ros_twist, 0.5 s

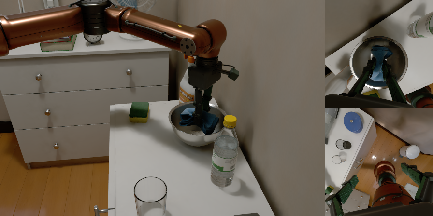R 511 6 401, 0 0 -100, 0 -100 0, 138. L 520 697 97, -1 -1 -100, -2 -100 1, 24. Camera 909 -11 656, -51 66 -55, 79 61 0

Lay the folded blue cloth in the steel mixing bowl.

right_twist: {linear: {x: 0.000, y: 0.000, z: 0.000}, angular: {x: 0.00, y: 0.00, z: 0.00}}
right_gripper: {position: 0.138}
left_twist: {linear: {x: 0.001, y: -0.001, z: -0.060}, angular: {x: 0.00, y: 0.00, z: 0.00}}
left_gripper: {position: 0.023}
